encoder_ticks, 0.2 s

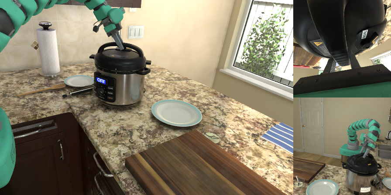R joints 19 13 -29 6 11 29 70, 682 206 311, 41 -33 -85, 61 79 -2, 36. Torso joints 430. Camera 168 -723 576, 54 71 -46, 82 -56 9
2261,2198,1714,2112,2178,2380,2848,36,430

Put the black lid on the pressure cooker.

2251,2193,1715,2120,2182,2372,2907,0,430
